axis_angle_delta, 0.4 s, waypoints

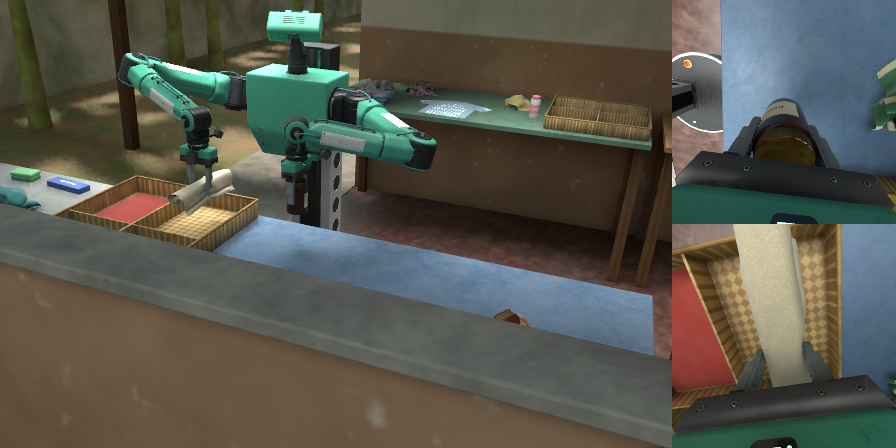R 557 -89 162, 0 -1 -100, 0 100 -1, 51. L 527 236 167, 0 0 -100, 100 0 0, 64. Base. Camera 2149 1054 903, -84 -36 -41, -40 92 2

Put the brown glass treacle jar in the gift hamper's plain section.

right position: 0.0 0.0 0.0; gripper: 4.9
left position: 0.0 0.0 0.1; gripper: 5.6
base: 0.0 -2.8 0.0
